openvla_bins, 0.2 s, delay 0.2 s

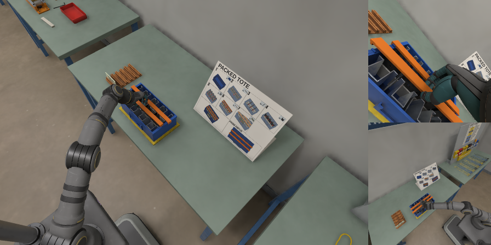R -213 -88 1115, 4 53 85, 72 -60 34, 14, tips 12 25 104, 17 52 105, 4 52 105. Base. Camera 1031, 0 -52 -85

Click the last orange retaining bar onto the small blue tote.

128 129 130 127 128 128 1 128 128 128 128 128 128 128 128 128 128 128 128
